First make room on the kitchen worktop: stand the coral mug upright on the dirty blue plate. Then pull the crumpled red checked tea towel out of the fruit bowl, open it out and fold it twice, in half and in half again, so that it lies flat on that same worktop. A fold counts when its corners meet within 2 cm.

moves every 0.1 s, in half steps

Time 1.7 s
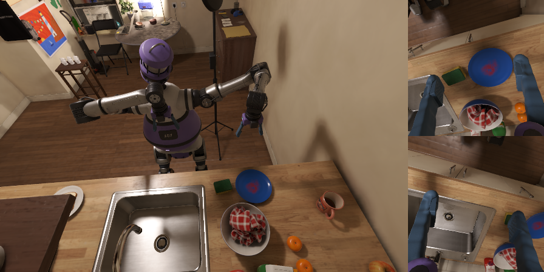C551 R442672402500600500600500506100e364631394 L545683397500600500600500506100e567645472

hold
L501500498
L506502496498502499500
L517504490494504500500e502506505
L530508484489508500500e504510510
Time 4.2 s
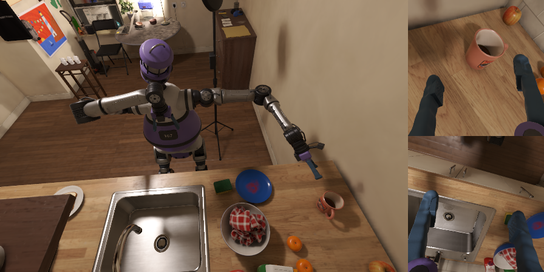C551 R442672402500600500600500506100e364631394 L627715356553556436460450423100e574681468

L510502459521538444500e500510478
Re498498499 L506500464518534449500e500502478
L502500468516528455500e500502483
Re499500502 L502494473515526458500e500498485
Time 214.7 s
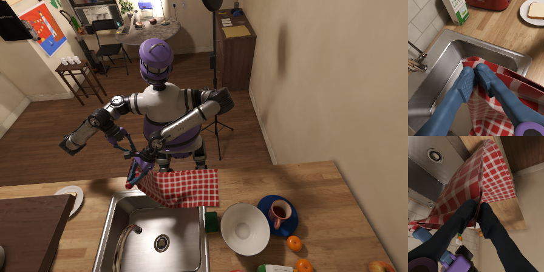C551 R404685377544586474560493580002e314687394 L412683336442561446432500574002e510632403

R589480504484458513500e574460450 L583490497501496496500
R591486504483458510500 L583496497503496497500
R593492505481456510500 L582502499503494497500e563510521
R593500505480456507500 L582510499504494495500e559510524
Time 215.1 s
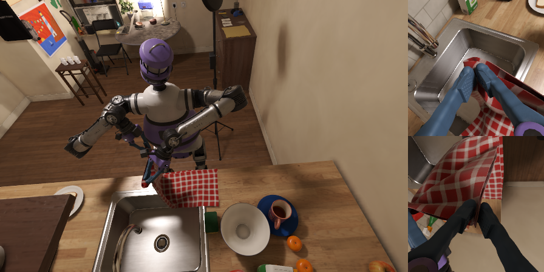C551 R423682377543587476533510594002e331680384 L429682336444563446430500571002e525634408

R593504505481458505500 L582512499504496495500e557514525
R592512507479458504500 L582520499504496495500
R591518509480458503500 L581526498501494496500
R589524510478458500500 L578532499501494496500e550522525
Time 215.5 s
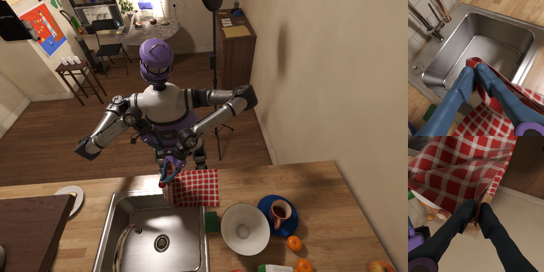C551 R442685378546585476503525597003e346678380 L447686337448566446428500569002e538638414

R587530509477458497500 L576538498503494497500e546522525
R584536510477460497500 L572542499504494495500e543526522
R582542511478464496500e553538497 L570546498e539528520
R578544514479466494500e548546500 L565548498501496496500e538536518
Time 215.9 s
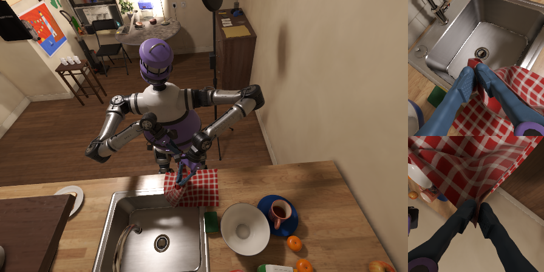C551 R459694378553581475479541588003e358683378 L462695338451568446426499567002e548643420

R572546514481470493500 L558550500501494496500e538546513
R566546513485474490500 L552550499501494496500
R559548513487478488500 L548550498501496496500
R555550513490482487500 L544552498501496496500
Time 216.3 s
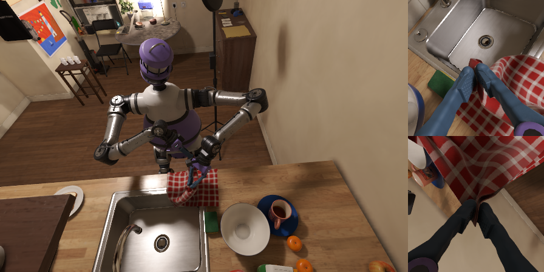C551 R472704380561575475468553578002e364691379 L473705339454570446424500565002e555651423

R550550514493486486500 L541554499501496496500
R544550513494488487500 L537554500503494497500
R540550514495490485500 L532552500
R538550513495492485500 L530552499501496498500e513532505
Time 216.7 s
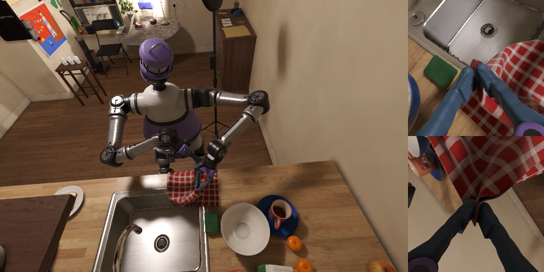C551 R481716381569568475468560573002e367700381 L480716340456572447422499563002e559657425

R538550513495494485500 L530552499501496496500e515534506
R538550513498494484500 L530552499501496496500e511526504
R538550513498494484500 L530552499501496498500e509520506
R533548513497494486500 L528550500501496498500
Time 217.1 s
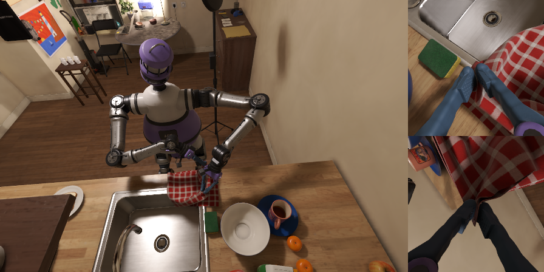C551 R488727382576560475472565571002e369710384 L487727341459574447421499561002e561663427

R532540513496494488500 L526542500501496498500
R523526512497496490500 L518530499
L508514497
R505500509
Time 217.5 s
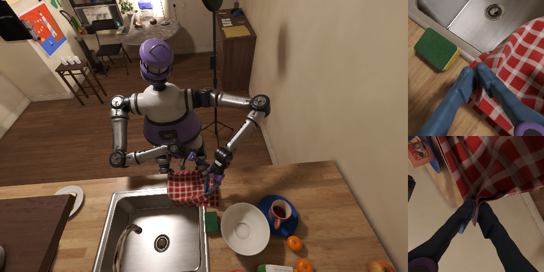C551 R491732382579556475473568569002e370716386 L489731342459574447420499560002e562665428

hold
hold
hold
hold
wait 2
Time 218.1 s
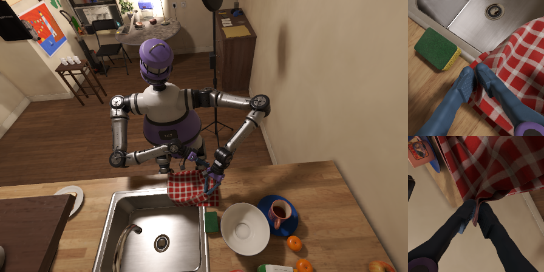C551 R491732382579556475473568569002e370716386 L489731342460574447420499560002e562665428

hold
hold
hold
hold
hold
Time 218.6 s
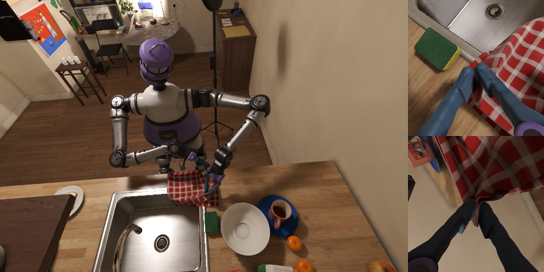C551 R491732382579556475473568569002e370716386 L489731342460574447420499560002e562665428

hold
hold
hold
hold
hold
L501502496
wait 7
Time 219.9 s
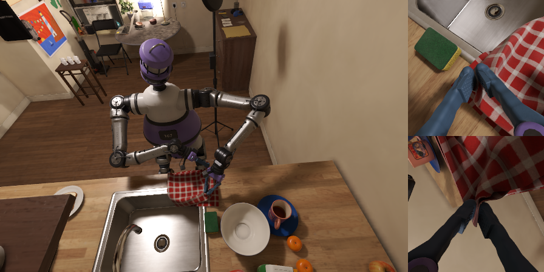C551 R491732382579556475473568569002e370716386 L490732342460574447420499560002e562665428

hold
hold
hold
hold
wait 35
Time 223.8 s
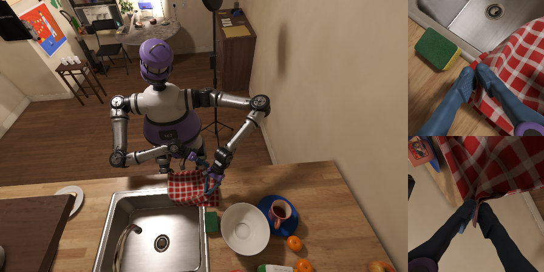C551 R491732383579556475473568569002e370716386 L490732342460574447420499560002e562665428

R488478504504500500500 L486484497498502499500
R471458503506504500500 L469464496497502501500
R458442503506506502500 L456446497495504502500
R451434500506508502500 L448438496495506502500
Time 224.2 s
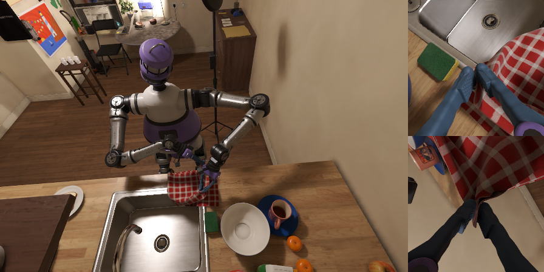C551 R484723382577558474475565572002e366712385 L482723342457573446422500562002e561663427

R446430500507508503500 L446436495495506502500e480468481
R444430499509510504500 L444434495494506504500e479466483
R444430499509510504500 L443434497494506504500e479470483
R444432499509512506500 L443434497494508504500e477474482
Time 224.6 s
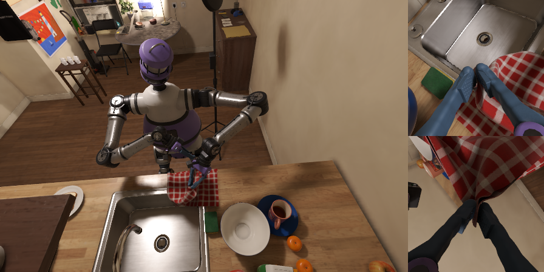C551 R472708381573562471479560577002e359704382 L470708341453570446425500566002e557656423

R443432497509514506500 L442434494496508505500e473472481
R443432497511514504500 L442438494496508505500
R441434496511514504500 L439438495494506504500
R441436498509512504500 L441440496497506503500
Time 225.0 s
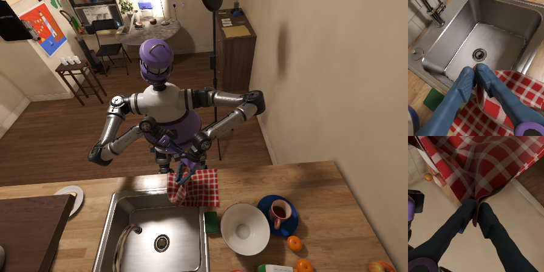C551 R459694380567567468486554583002e354694380 L457694340448566446428500570002e550650419

R439438497507510503500 L442442494497506503500
R439442497506508502500 L440444493497504503500e461468478
R439446497504504501500 L439446495e456464480
R439450497 L439450495e454468479
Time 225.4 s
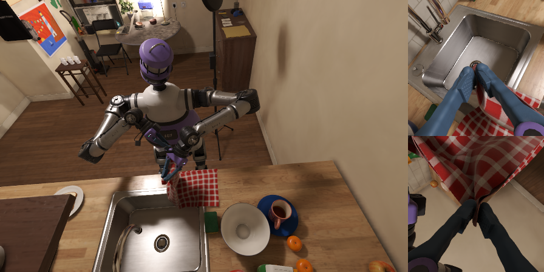C551 R445681380564569467489551585002e346687380 L444682339446565447430500571002e542644414

R437460496 L439458495e453472479
R437470496 L440466493e450474480
R437488496 L438482494e450480480
R439502497 L437498496e450484480
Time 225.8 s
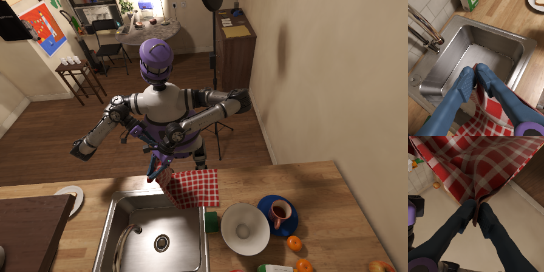C551 R431676379564569467489551585002e334686383 L430676338446565447430500571002e531638409

R441512498 L441510496e453488479
R447518498 L448516496e458492481
R478522500 L470520499e477498488
R514522503 L499524502e499504497
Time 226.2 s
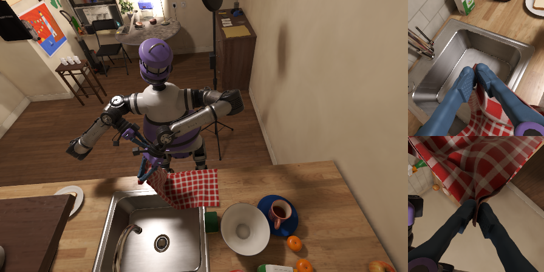C551 R423680378565569467489551585002e324690388 L421680338446565447430500571002e522636405

R543520505 L531522504e525510508
R558520506499500502500 L552520504e543514515
R562526506496498500500 L561524505e551516518
R567534505491494501500 L563534504e553520519
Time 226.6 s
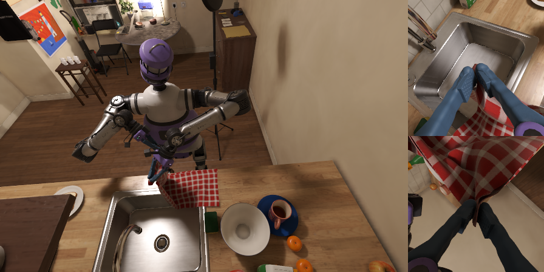C551 R435686379564569466488553584002e333691384 L432685339445565447430500571002e530639408

R567546505488490502500 L561546503e551526518
R567554505485488500500 L561554503e549530518
R566558507483488500500 L561560505e549532518
R564558506482488501500 L558560506e546534519
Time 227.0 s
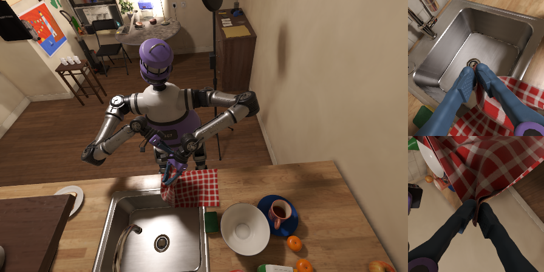C551 R449698380566566464480562576002e343697382 L446697340445565447430500571002e541645411

R562560506480486501500 L556560505497502501500e544536520
R561560505480486501500 L557562503e541536521
R558558506481486499500 L553560502
R557556508481486499500 L550558505499500502500
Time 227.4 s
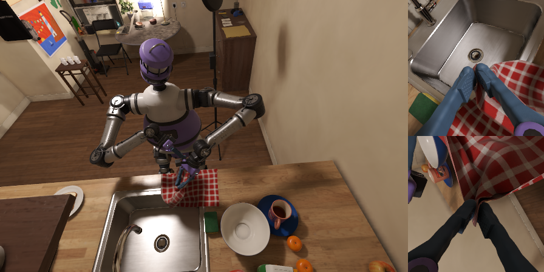C551 R462711381569561462473571565002e350704382 L458710341444564447431500572002e550653416

R555556507481488499500 L548556504
R553556506483490500500 L546556503497502501500
R547554506487490499500 L544556503497502501500
R543552506492492499500 L540552503
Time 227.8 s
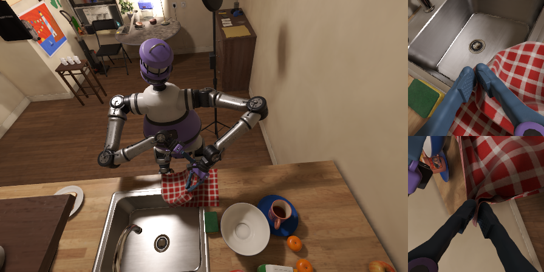C551 R473722382572557461469578554002e357710384 L467722342443562446432500573002e556661420

R541548506494496500500 L536550502
R539548505 L532548502e510516508
R536548506 L530546501
R535546505 L530546501
